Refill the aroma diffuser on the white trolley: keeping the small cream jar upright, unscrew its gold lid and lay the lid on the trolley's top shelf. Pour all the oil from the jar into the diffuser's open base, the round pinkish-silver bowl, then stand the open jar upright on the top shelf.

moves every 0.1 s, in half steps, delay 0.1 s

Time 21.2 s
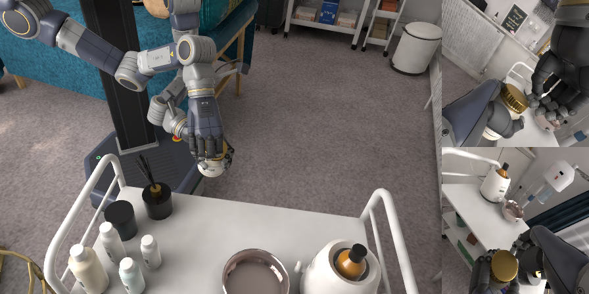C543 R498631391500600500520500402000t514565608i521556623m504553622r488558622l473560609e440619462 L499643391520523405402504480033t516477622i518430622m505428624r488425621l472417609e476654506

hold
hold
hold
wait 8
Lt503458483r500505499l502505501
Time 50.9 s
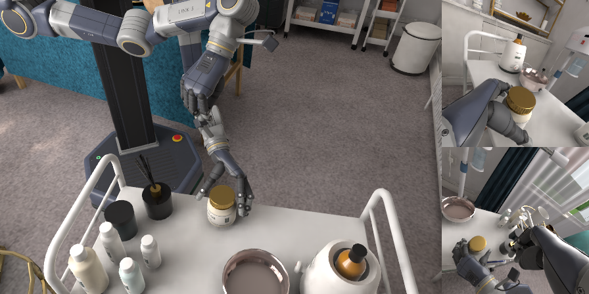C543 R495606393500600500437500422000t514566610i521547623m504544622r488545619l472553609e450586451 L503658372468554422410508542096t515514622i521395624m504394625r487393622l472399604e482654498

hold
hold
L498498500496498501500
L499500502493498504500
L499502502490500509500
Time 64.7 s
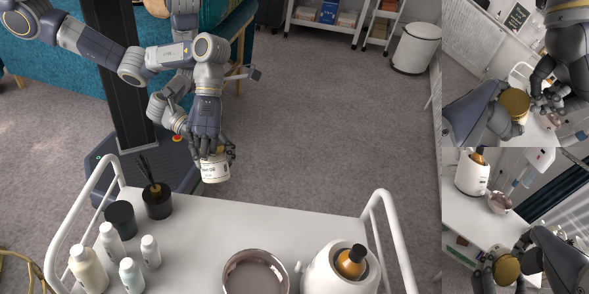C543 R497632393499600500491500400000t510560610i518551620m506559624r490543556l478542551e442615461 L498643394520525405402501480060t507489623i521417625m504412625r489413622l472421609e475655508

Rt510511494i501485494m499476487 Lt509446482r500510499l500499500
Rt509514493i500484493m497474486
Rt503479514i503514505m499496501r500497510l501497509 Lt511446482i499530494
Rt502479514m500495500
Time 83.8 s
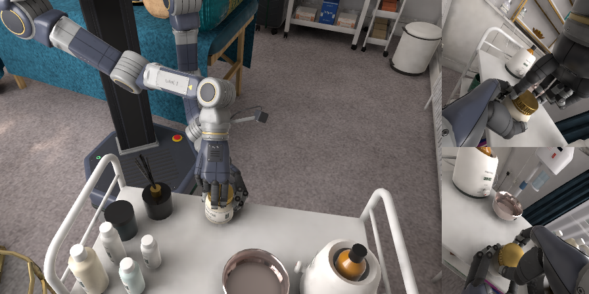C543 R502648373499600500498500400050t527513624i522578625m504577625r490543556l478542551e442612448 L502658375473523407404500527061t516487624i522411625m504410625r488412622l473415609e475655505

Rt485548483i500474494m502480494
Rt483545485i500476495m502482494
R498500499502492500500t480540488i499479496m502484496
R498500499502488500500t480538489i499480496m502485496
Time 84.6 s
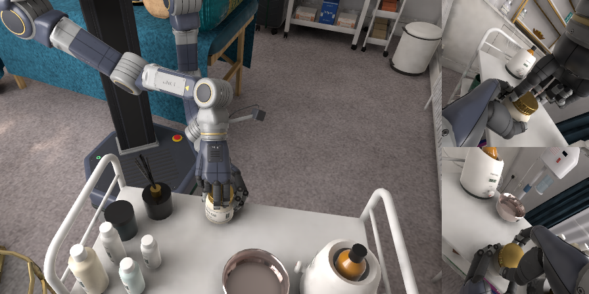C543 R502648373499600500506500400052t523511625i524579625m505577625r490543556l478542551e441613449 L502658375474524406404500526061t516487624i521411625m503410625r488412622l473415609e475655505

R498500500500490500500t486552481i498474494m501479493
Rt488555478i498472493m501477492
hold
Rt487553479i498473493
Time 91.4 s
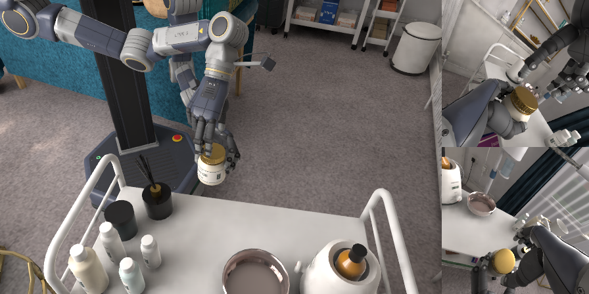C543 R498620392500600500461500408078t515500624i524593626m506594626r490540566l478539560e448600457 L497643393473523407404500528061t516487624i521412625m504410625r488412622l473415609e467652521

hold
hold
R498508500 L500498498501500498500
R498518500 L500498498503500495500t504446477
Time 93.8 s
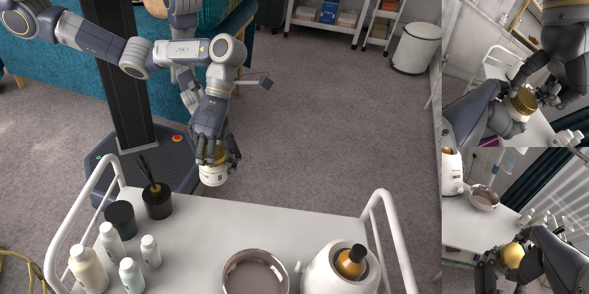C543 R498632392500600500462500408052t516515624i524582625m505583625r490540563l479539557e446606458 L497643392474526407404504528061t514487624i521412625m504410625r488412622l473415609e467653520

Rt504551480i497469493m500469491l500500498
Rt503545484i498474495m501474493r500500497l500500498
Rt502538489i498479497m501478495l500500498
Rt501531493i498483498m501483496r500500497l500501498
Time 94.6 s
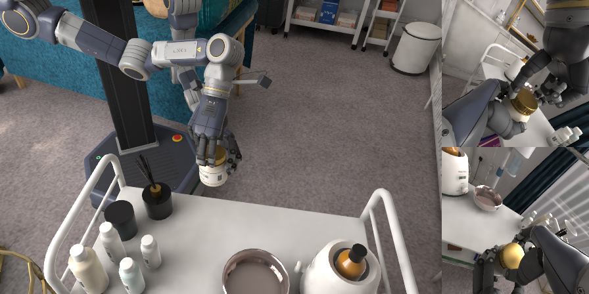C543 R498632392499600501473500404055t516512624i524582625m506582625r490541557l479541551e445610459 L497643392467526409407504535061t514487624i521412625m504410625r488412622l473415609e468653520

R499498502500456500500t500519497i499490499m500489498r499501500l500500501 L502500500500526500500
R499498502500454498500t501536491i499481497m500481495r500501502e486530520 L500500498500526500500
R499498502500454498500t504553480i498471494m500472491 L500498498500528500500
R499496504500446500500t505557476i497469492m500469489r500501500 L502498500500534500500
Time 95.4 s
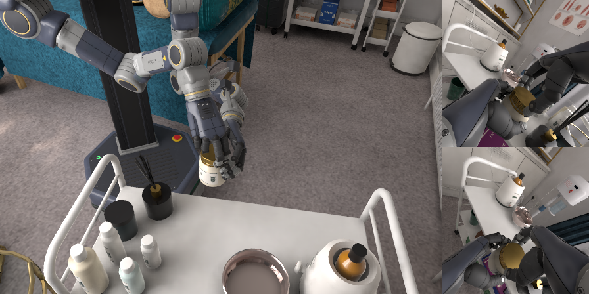C543 R498632392499600500553500415052t514514624i525580625m506581625r490543556l478542551e438622462 L498643392427526437435504576061t514487624i521412625m504410625r488412622l473415609e472654504

R498498500500434498500t502522496i498488498m500486497r500501498l500501498 L501498496500540500500
R498498500500434500500t501513498i499492499m500491498r499501498e502494475 L501498496502540500500
R499498502500434500500t501505500i500497500m501495500r499501498 L500498498502540500500
R499496502500432500500t501508500i500497500r500499502l501499502 L500498498500540500500
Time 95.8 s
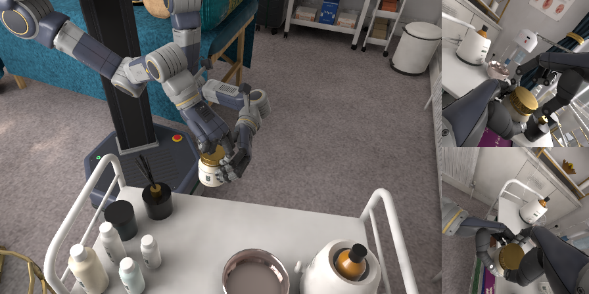C543 R498632392499600499587501452054t515511624i524580625m506581625r490544554l477543549e438622457 L498643393411526462461504592061t514487624i521412625m504410625r488412622l473415609e479653488

R496496501502434500500t501518498i499492499m500491498r500498504l501498504 L499498496500542500500
R496498501501434498500t502535493i498485498m500484496 L499496494502542500500
R497498503500434498500t504552482i498475495m499475492 L499496496502540500500
R499496502500434498500t505557477i498473493m500472490r500501500l501500500e505468453 L499498496500540498500
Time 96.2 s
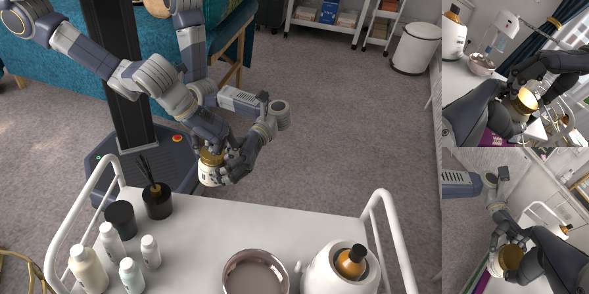C543 R498632392499600499600501501053t516512624i524579625m506580626r490542558l478541553e438618447 L498643393404526491492503600061t514487624i521412625m504410625r488412622l473415609e489646474

R499496502500434498500t505554479i498474494m500473491r500501499l500501499 L499498496500540498500
R498498500501434498500t504550482i497476495m500475492r500501498l500501498 L497498497500540500500
R496498501502434500500t503542487i497480496m499479493r500501498 L497498495500538500500t506446478r500509500
R496498501500436500500t502534491i498485497m499483495r500501498l500501498 L497498495500538498500
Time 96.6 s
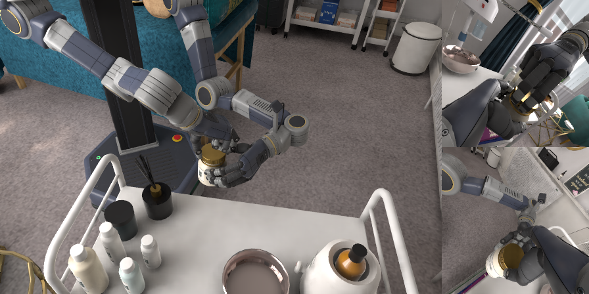C543 R498631392500600500587501550052t516513625i524579625m506580626r490543556l478542551e438609435 L498643393406526521523504597061t514487624i521412625m504410625r488412622l473415609e500636462

R498498500500442498500t501526495i498489499m500487497r500501498l500501498 L497496497501534498500
R498498500500458498500t500517497i499494499m501492498r500501498 L498496499502526500500
R496496501500474500500t499508499i499498500m501496499r500501498l500501498 L498498499500516500500
R496494501500486500500t499504500i500499500m500497500r500499501l501499501
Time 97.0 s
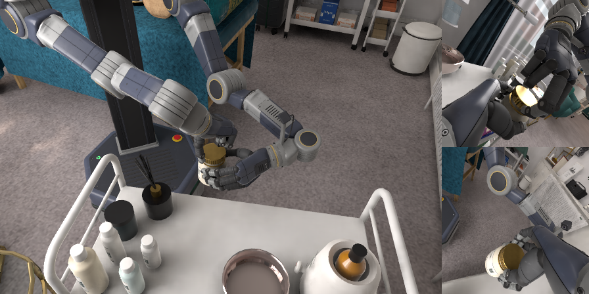C543 R498631392500600499566500575054t515512624i524580625m506581626r490544554l478543549e438601428 L498643393412525540542503591061t514487624i521412625m504410625r487412622l473415609e507627456

R499488502t500511500i499496500m500494499r500498504l501498504 L497496503500502498500
R499486502t502525497i499490499m500488498r500498505l501498505
R499486502t504542489i498481497m500479494 L498496500
R496492501t506557476i497471493m499470489r499500500l501500501 L498498500
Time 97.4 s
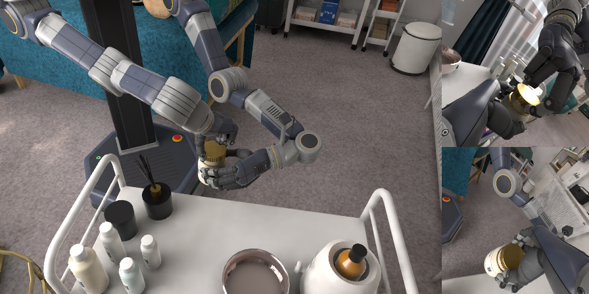C543 R498629392500600499563500577053t515512625i524580625m506581626r490542559l478541553e438598426 L498643393413526541544503590061t514487624i521412625m504410625r487412622l473415609e508624454

R496496501t506556477r500501498l500500499
Rt505551480i497473493m499472490l500501498
Rt504546484i498476495m500475492r500501498
Rt503539489i498480497m501478494
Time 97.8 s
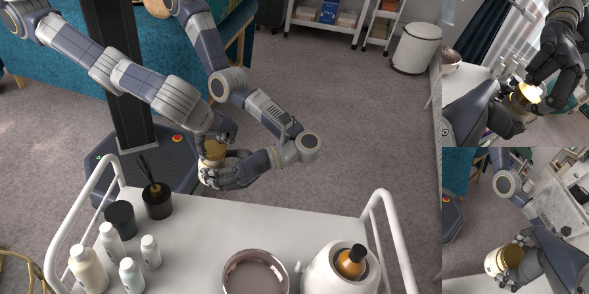C543 R498628392500600499564500577052t515514625i524580625m505581626r490543557l478542552e438598426 L498643393413526541543503590061t514487624i521412625m504410625r487412622l473415609e508624454

Rt502531493i499484498m501483496r500501498l500500499
Rt501522496i499489499m501487497
Rt501515498i499492499m500490498 L497496503
Rt500511498i499494499m500492498
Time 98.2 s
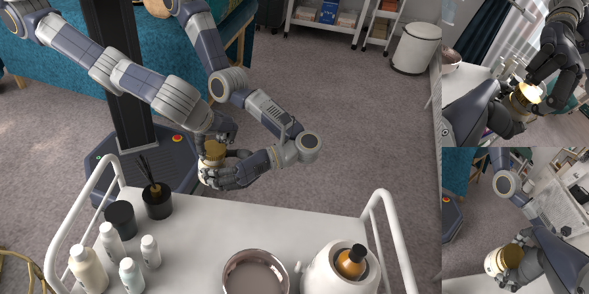C543 R498628392500600499564500577053t515512625i524580626m506581626r490544555l478542551e438598426 L498643393413526541543503590061t514487624i521412625m504410625r487412622l473415609e508625454

hold
Rt501521497i499491499m500489498r500499501l501500501
Rt503533493i498486498m500484496r500499502
R499494502t505548484i498478495m500476492
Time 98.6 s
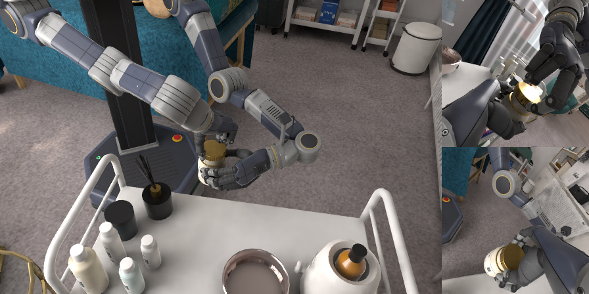C543 R498629392500600499564500577053t515512624i524579625m506580626r490543556l478542551e437598426 L498643393413526541543503590061t514487624i521412625m504410625r487412622l473415609e508625454

R499486502t505549483i498476495m500475492r499500500
R496470501500506500500t504547484i498477495
R495450497500516500500t504543487i497479496m499477493
R494450493500534500500t503537490i497482497m499480494l500500499 L498496500500498500500
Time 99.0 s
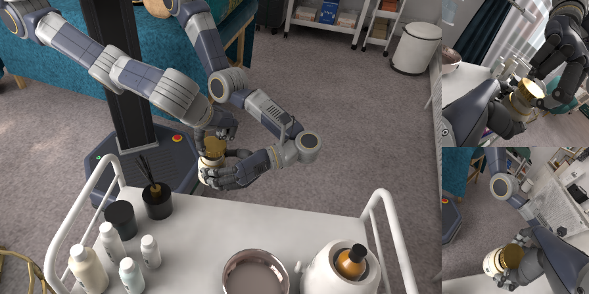C543 R498624392500600500566500575051t515514624i525579625m506581625r490543557l478542551e438597426 L498643393413526541543503590061t514487624i521412625m504410625r487412622l473415609e508625454

R491472490500562500500t502529494i498487498m500484496r500501499e514534538 L502496500500494500500
R490494486500582500500t501521497i499491499m501488498 L509496496500490500500
R490500484500588500500t501515498i499493499m501491498 L516496492500484500500
R492502484500588500500t501512499i499495500m500492499 L523496486498476500500
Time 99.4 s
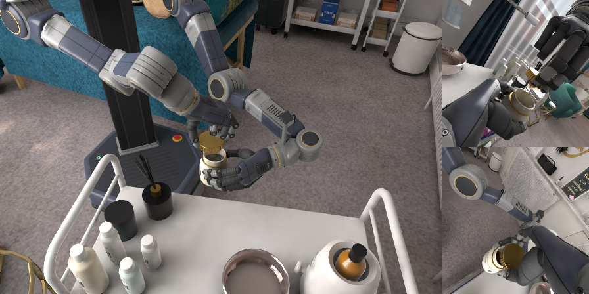C543 R497619389500600500594500533053t515512624i524579625m506581626r490543556l478542551e440603434 L500642391410526536538503592061t514487624i521412625m504410625r487412622l473415609e508626455

R492508484500588500500t501514499e503540553 L530496480500468500500
R493516481500590500500t502524496i499490499m500488497r500499501l501500501 L537496476500464500500
R497526478499590502500t503537491i498483497m500482495 L541496475500460498500
R501542473499588502500t504546485i498478495m500476492 L541496475500460498500
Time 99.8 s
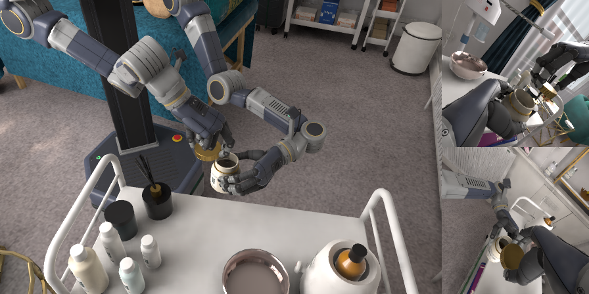C543 R495622384500600501594500465053t515512624i524580625m506581626r490543556l478542551e440613446 L508642386404526512514504599061t514487624i521412625m504410625r487412622l473415609e507630459

R507564469498586500500 L539494474500460500500
R510580466498582500500t504543487i497479496m499477493r500501499 L539494474500458500500
R514592466500576500500t503539489i497481497m499479494 L539496474500458500500
R513594468500566500500t503533492i498484498m499482496l500500499 L538494472498460500500
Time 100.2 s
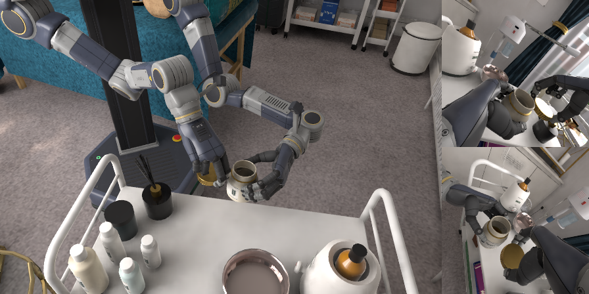C543 R497637377500600501553501415051t515513625i524579625m506580626r490543557l478542551e438620452 L517642378405526481482503598061t514487624i521412625m504410625r487412622l473415609e503635463

R510592475498552500500t502526495i499488499m500486497 L536494472498460500500
R506586482498536500500t501519497i499491499m500489498e497500488 L536494472500458500500
R502580491t501514498i499493499m501491498 L536494472500458500500
R500566500500504500500t500513498i499494499 L534494473500460498500
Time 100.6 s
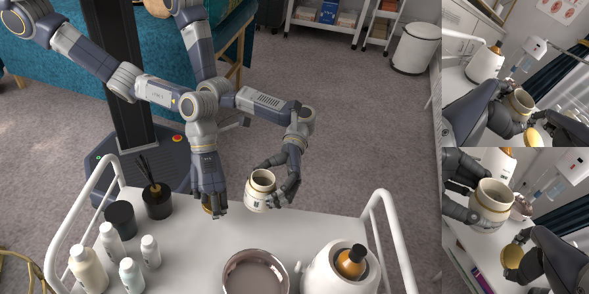C543 R500659372500600501521501402053t516512624i524580626m506581626r490543556l478542551e436622450 L528641370418526449448504586060t514487624i521412625m504410625r487412622l473415609e496640466

R497548503t501517498i499492499m500490498 L532496473500462498500
R498526500t502527495i498488498m500486496r500499501l500500501 L529494476500466500500
R498514500t503540489i498481497m499480494 L524496481500472500500
R499506502t504545486i498479496m500477493 L517496485500478500500
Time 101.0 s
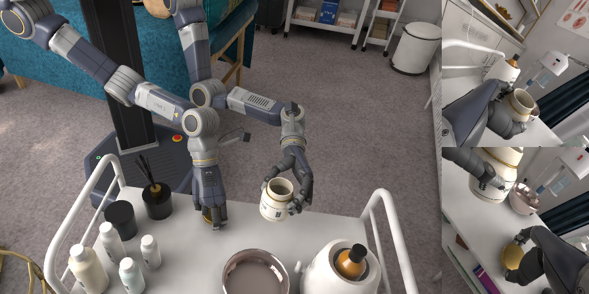C543 R500666372500600501521501402052t516512624i524579625m506580625r490543557l478542551e435624449 L536640364434526430428504569060t514487624i521412625m504410625r487412622l473415609e492642467

Rr500500499 L508496492500486500500
R499504502500500500500t503542487i498480496m500478494r500501499 L505498497500492500500
R499504502t502538490i498483497m500480495l501500499
Rt502531493i498486498m500484496r500501498l500501498 Lt507446477r502509499
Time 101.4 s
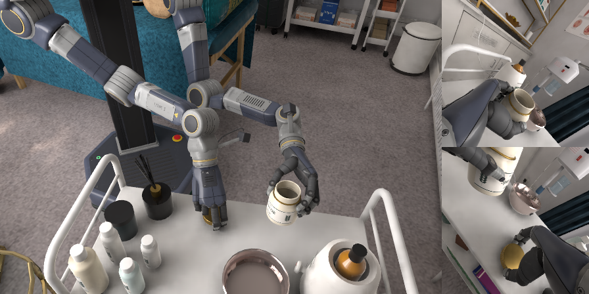C543 R500666372500600500520500402051t516513624i524579625m506580625r490543556l478542551e435624449 L538640362439526425423504564060t514487624i521412625m504410625r487412622l473415609e491643467

Rt501522497i498491499m500488498
Rt500513499i499495500m500492499r500501498l500501498
Rt500507500i500497500m500496500l500500499
Rt500502500i500499500m500499500r500500501l500499501
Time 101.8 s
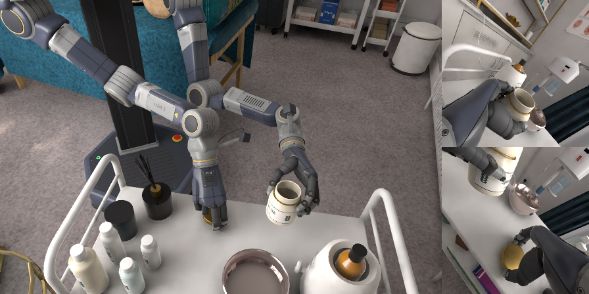C543 R500666372500600500520500402054t515511625i524579625m506580625r490544554l478543549e435624449 L538640362439526425423504564060t516486624i521412625m504410625r488412622l473415609e491643467

Rt500500499i500501500m500501500
Rt500499500i500503500m500503500
Rt500498500i500504500m500504500 Lt504446477r501509499
Rt500494500i500508500m500508500r500499502l501500501
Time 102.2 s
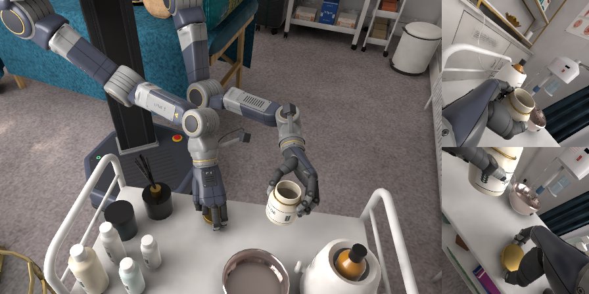C543 R500666372500600500520500402057t515509624i524581625m506581625r490544555l477542550e435624449 L538640362439526425423504564060t516486624i521412625m504410625r488412622l473415609e491643467

Rt500486500i500516500m500518500r500497506l502498503
Rt500485500i500512500m501519500r500498504l501499504
Rt500489499i499509499m501517499r500498506l501498506
Rt500500499i499500500r500499505l500499505
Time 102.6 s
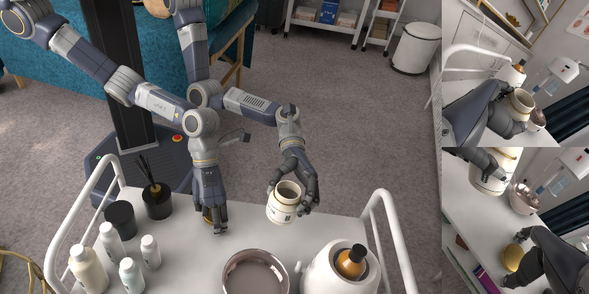C543 R500666372500600500520500402088t515495624i524596625m506600625r490541561l479540555e435624450 L538640362439526425423504564060t516487624i521412625m504410625r488412622l473415609e491643467

Rt500504500m500500501r500499505l500499505
Rt501524502i499488501m500484501r500500501l500500501 Lt503446478
Rt502543497i499478500m499473499r500501498l500501498
Rt502546494i499477499m499472497r500500497l501501497
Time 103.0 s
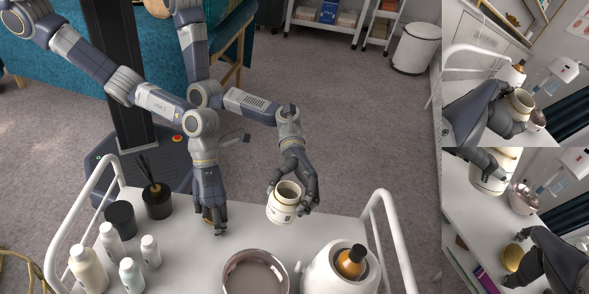C543 R500666372500600500521500402073t515504625i523589626m507595625r490540565l478539558e435624450 L538640362439526425423504564060t516487624i521412625m504410625r488412622l473415609e491643467

R496502501t500489499i501509499m500505500r500500502l500500502
R496494501t499480499i501513499m501510501r500500502l500500502 L498498499
R496476501t499476498i501514499m501511501r500500502 L497496497500500498500
R499452502t499488498i500505499m500505500r500500501l500500501 L495494495501498496500
